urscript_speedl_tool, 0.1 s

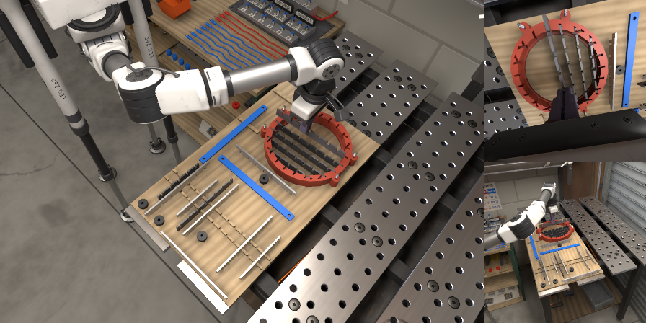R 169 750 559, -1 100 -1, -66 -1 -75, 3. Base. Camera 859, 1 85 52, 100 -1 0

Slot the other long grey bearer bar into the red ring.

speedl(in_tool([0.001, -0.101, 0.088, -0.01, -0.01, -0.02]), a=5)
rq_move(255)
set_base([0.000, 0.000, 0.00])
